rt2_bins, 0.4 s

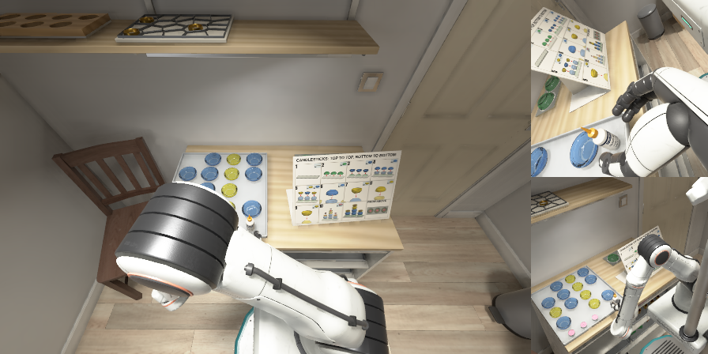R 354 236 93, 90 -10 -43, -23 -94 -26, 65, tips 21 23 177, 33 110 178, 9 110 178, -14 57 94, -30 55 85. Base. Head 0 50. Camera 17 158 828, 64 0 -77, 0 -100 0

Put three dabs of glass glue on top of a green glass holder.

0 127 123 123 82 124 138 132 128 128 128 128 128 128 128 128 128 128 128 128 128 128 128 128 128 128 128 128
